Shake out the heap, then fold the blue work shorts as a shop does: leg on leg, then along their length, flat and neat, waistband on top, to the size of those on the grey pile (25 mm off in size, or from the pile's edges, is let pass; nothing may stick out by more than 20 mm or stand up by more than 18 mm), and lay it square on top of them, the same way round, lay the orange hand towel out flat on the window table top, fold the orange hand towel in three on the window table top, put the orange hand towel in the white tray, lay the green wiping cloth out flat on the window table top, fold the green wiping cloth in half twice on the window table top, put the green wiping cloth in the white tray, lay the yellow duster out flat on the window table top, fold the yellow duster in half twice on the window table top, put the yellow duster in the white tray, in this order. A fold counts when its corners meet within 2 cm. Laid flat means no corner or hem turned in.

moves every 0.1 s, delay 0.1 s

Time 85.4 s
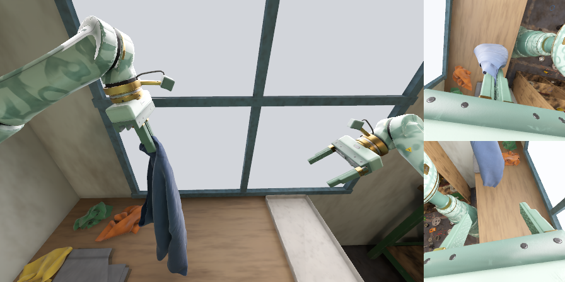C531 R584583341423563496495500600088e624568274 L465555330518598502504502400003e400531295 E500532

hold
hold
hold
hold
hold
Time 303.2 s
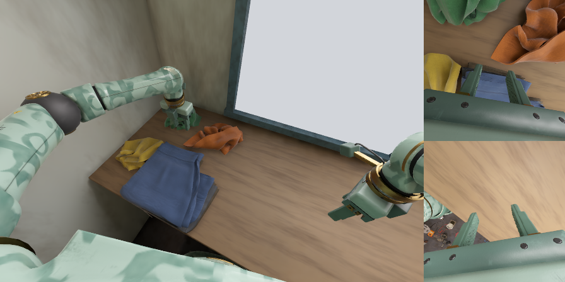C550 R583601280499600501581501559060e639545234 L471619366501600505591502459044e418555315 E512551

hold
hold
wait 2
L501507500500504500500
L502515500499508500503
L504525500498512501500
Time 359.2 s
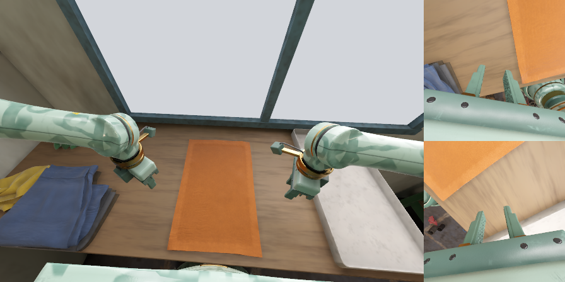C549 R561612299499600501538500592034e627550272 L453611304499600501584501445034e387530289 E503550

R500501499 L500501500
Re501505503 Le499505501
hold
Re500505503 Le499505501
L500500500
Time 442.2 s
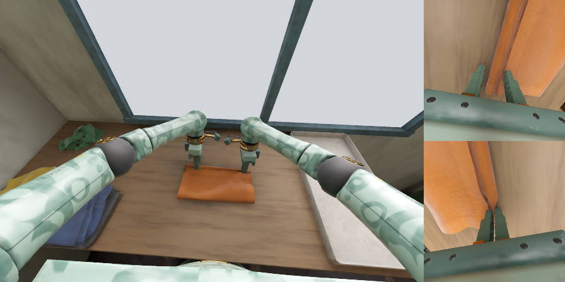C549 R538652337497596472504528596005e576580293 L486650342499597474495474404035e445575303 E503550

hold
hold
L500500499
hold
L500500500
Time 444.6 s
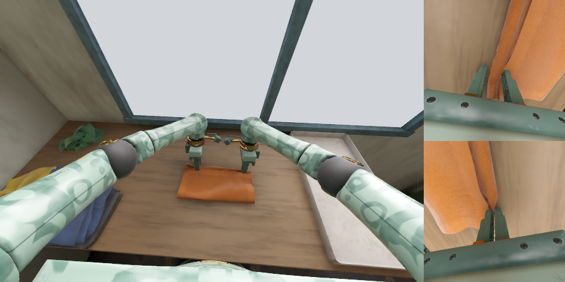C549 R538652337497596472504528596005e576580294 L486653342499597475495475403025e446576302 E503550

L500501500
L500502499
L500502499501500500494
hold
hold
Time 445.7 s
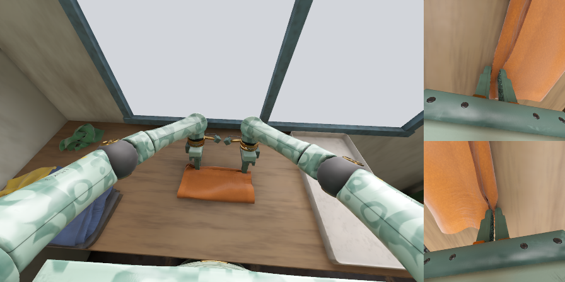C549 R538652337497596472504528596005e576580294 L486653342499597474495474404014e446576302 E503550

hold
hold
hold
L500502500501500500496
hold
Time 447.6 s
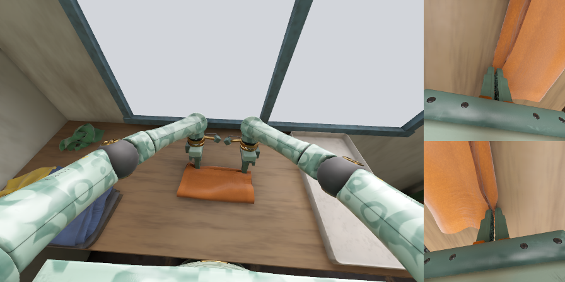C549 R538652337497596472504528596005e576580294 L486653342499596474495474404003e447576302 E503550

R500490499504500499500 L499490498503501500500
R500486499505500500500 L499485497504501500500
R501482498505501500500 L500480494505500500500
R501478496506501500500 L500478491506500500500
R500474491507500499500 L499474489506500500500
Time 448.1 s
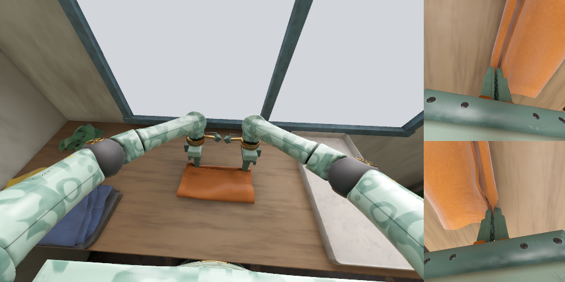C549 R538646336498598479505521598004e582578292 L486647340499598481494481402003e437575302 E503550

R500471487507500499500 L499470486506500499500
R499469486507500499500 L500469485507500499500
R499469486507500500500 L500469485507500500500
R499469486507500500500 L499469484507500500500
R500470484506500500500 L500467483507500500500
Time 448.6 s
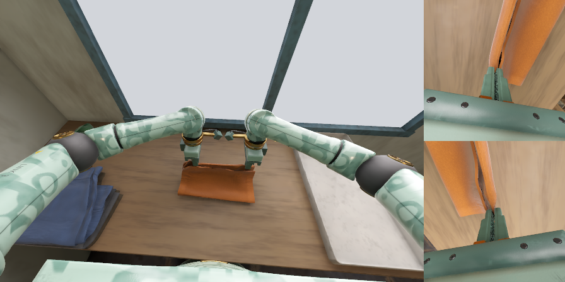C549 R538631330499600493505507600004e595573291 L486631334500600495494495400003e423570303 E503550

R500470483506500499500 L500467482507500500500
R499469482506500499500 L500466481506500500500
R498467481506500499500 L500466481506500500500
R497467480506499499500 L500467481506500500500
R497466479507500499500 L500467480506500500500
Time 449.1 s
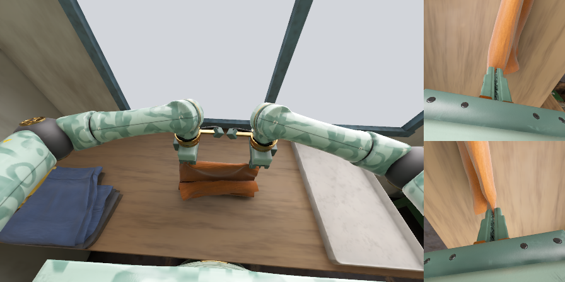C549 R537614321499600506505494600003e603565290 L486614324501600508494508400003e416560304 E503550

R496465479506500500500 L500466479506500500500
R498465480506500500500e504476505 L499465479506500500500
R499466481506500499500 L498464481506500500500
R499464483506500499500 L498463483506500500500
R498463485505500499500 L498463485506500500500
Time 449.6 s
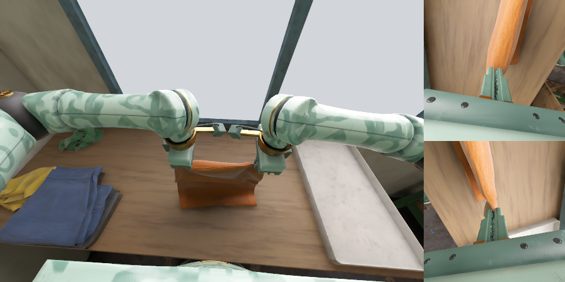C549 R536596310500598519505481598003e606552293 L486596314501598520495520402003e413545306 E503550

R498469488504500499500 L499470488505500500500e501474501
R498478491503500500500 L499478492503500500500
R499489495 L500488496
R500496498
hold
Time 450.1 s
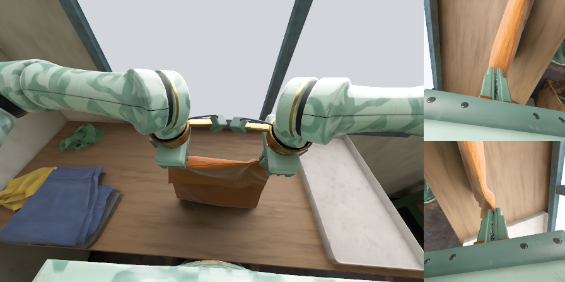C549 R536583305500597526505474597003e606539295 L485583309502596527495527404003e413534307 E503550

hold
hold
L500499500501500500500
hold
hold
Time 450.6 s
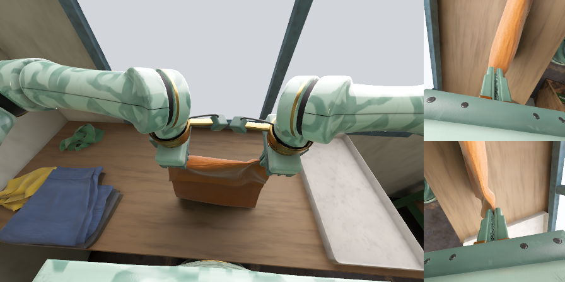C549 R536583305500597525505475597003e606539295 L485583309502596528495528404003e413534307 E503550

hold
hold
hold
hold
hold
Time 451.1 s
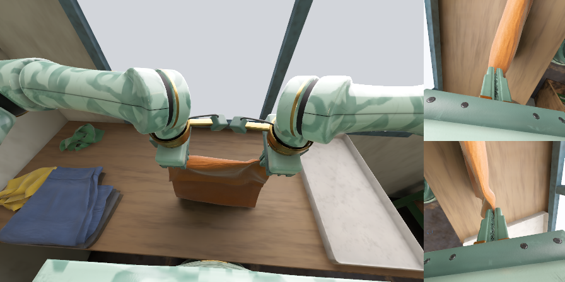C549 R536583305500597525505475597003e606539295 L485583309502596528495528404003e413533307 E503550

hold
hold
hold
hold
hold
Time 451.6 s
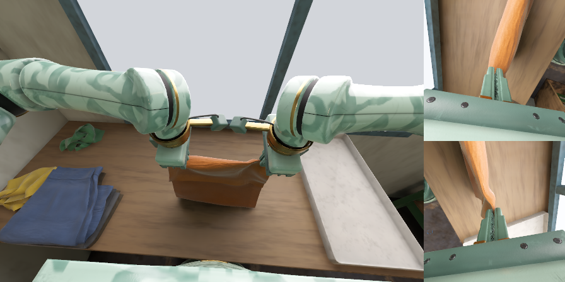C549 R536583305500597525505475597003e606539295 L485583309502596528495528404003e413533307 E503550

hold
hold
hold
R500500504502500500500 L500500505501500500500
R500500510 L500500512502500500500
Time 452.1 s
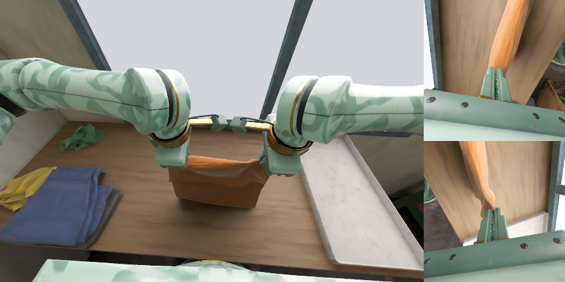C549 R536583305500597525505475597003e606539295 L485583309502596528495528404003e413533307 E503550

R501500517503500499500e499509501 L500501520503500500500
R502502523504500499500 L500503525504500500500
R501508526504500500500 L499509527504500500500
R501514526504500500500 L499515526504500500500
R501518525504500500500 L501519525504500499500
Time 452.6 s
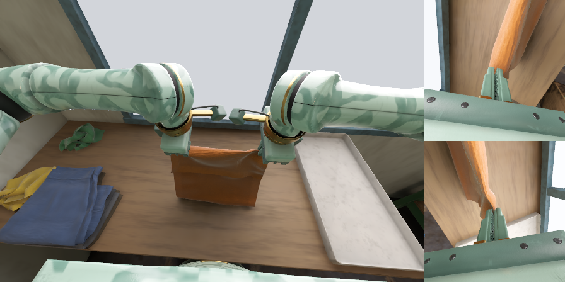C549 R536584315501595530505470595003e606543295 L485584319501595532495532405003e412537307 E503550

R502520525504500500500 L502521524504500499500e501528498
R502522526504500500500 L502522524
R502522526504500500500 L502522524503501500500
R503521525 L502523524504501500500
R503522523503500500500 L502524523
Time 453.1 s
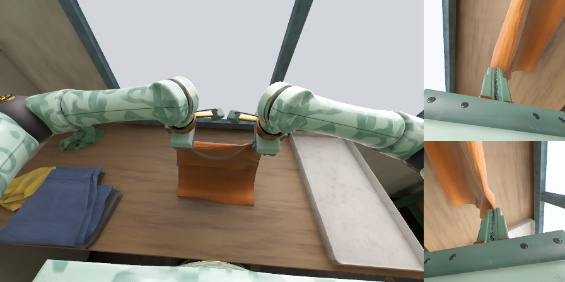C549 R537595328501594535504465593003e604556293 L485595333502593536494537407003e413550305 E503550

R502524522 L503524522503500499500
R500525522503499500500 L503523521
R500525522 L503523522
R501524520 L502523523502500500500
R502524519502500501500 L502524522
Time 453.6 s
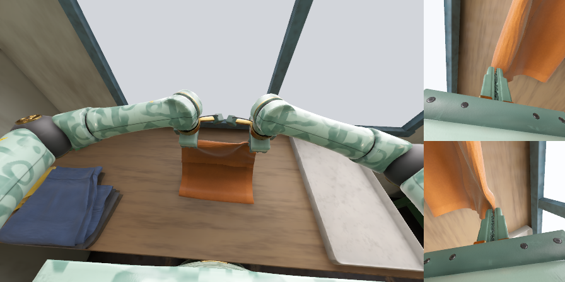C549 R538608341501592538504462592003e601566291 L486608345502592539495539408003e416560304 E503550

R502524518 L502525521
R502524519502500500500 L501525521502500499500
R501524521 L501524522
R500524522 L502523521
R500523521 L503522520
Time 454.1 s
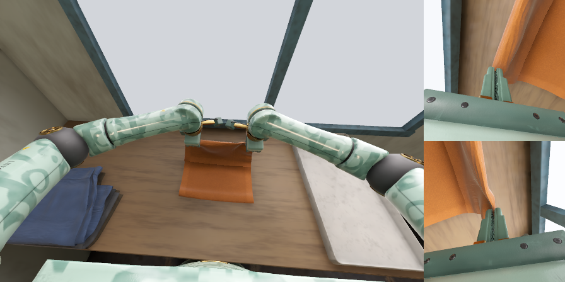C549 R539622351501592539504461592003e597572290 L487622357502591541495541409003e421567303 E503550

R501522518500500501500 L502522517500500500500
R501522516499500500500 L502521515499500500500
R500521516498500500500 L501522515498500500500
R499521517498500501500 L500523517498500500500
R499521516498500501500 L501523518498500500500
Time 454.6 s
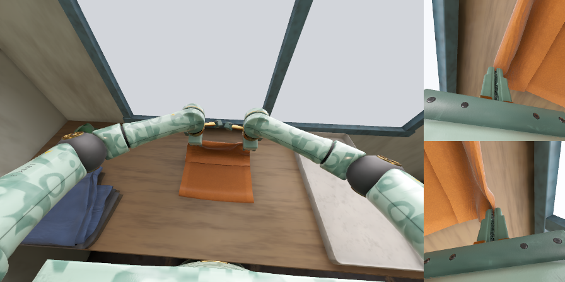C549 R539634361502593537504463593003e589576292 L487634367502592539495539408003e429572303 E503550

R500520515498500500500 L502521517498500499500
R500518512498500500500 L502518513498500499500
R500515510498500501500 L501516509498500500500
R500513508498500501500 L501514508498500500500
R500512508498500500500 L501512508498501500500
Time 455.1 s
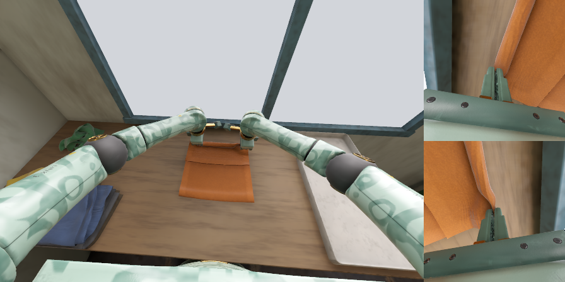C549 R539645369501595532504468594003e579577294 L487646375502594534495534406003e442573303 E503550

R500510506498500500500 L501509506498500500500
R500507504 L501506503
R501503502 L501503501499500500500
hold
hold
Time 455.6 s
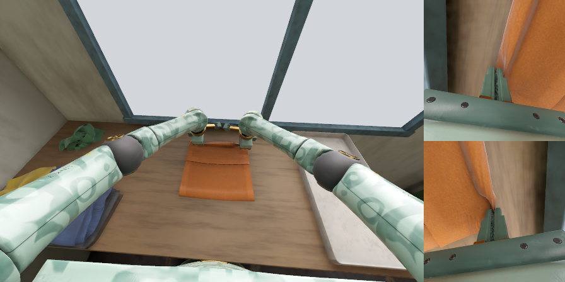C549 R539649372500595530505470595003e573577296 L488650377502595531495531405003e451573303 E503550

hold
hold
R501501500499500499515 L500499500500500500515
R501500501499500499510 L500499501500500500511
R500498502500500500500 L500499502
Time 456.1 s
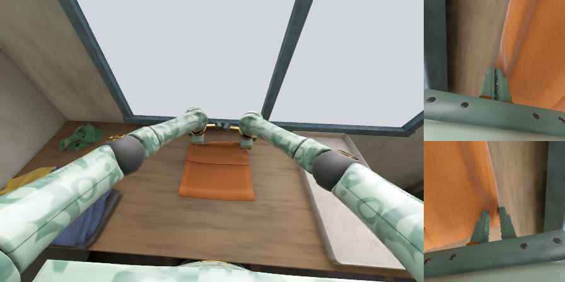C549 R539650372501596529504471596017e572577296 L488650378502595531494531405015e451573303 E503550

R500498502500500500510 L500498501500500500507
R500498502 L500497502
R500498503500500500517 L501497503500500500518
R500496503501500500500 L501495503501500500500
R501492504501500500506 L500492504501500500524
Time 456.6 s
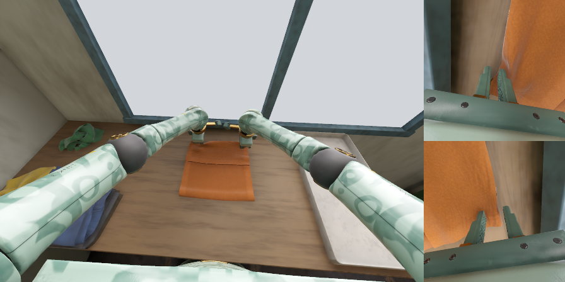C549 R540649374501596529504471596032e571576296 L488649379502595531494531405018e454572303 E503550

R501487506502500500500 L499487505502500500500
R502482505502500500500 L500482504502500500500
R501479498 L500481497
R500479489501500500500 L499481488501500500500
R499480481500500500500 L498482479500500500500
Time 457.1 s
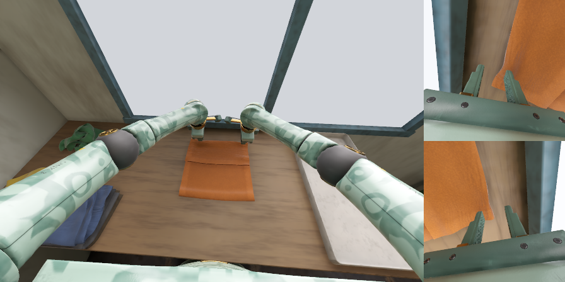C549 R540640374501595532504468595038e574574297 L488641379502594533494533406038e448570305 E503550

R499482475499500500505 L497482473499500500505
R499485470497500500500 L494486469497500500500e467498498
R500490465495500500500 L490490465495500500500
R500496461494500500497 L487495460494500500497
R500501458493500501500 L486499456493500501500
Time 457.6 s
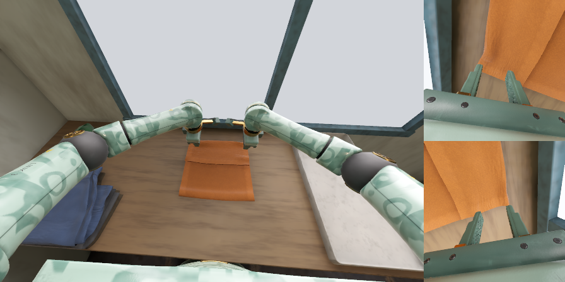C549 R540633360501596528504472596043e587575293 L485634364502595530494530405043e430571304 E503550

R500502458493500501500 L486501455493500501500
R501501458493500500500 L486502456493500501500
R501501458493500500500 L486502457493500501500
R500502457493500500500 L487503457492500500500
R500505456492500500500 L489506456492500500500
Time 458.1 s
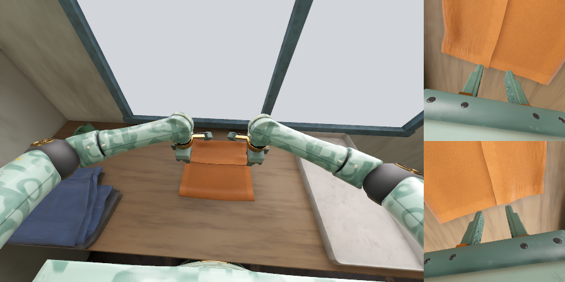C549 R540633338500598518505482598040e597577287 L478634341501598520494520402040e415572298 E503550

R500508455491500501500 L492509455491500501500
R499511454491500501500 L494511454491500501500
R498513455491500500500 L495511456491500501500
R498510463493500500500 L497510464493500501500
R498507473495500500500 L499507474495500500500
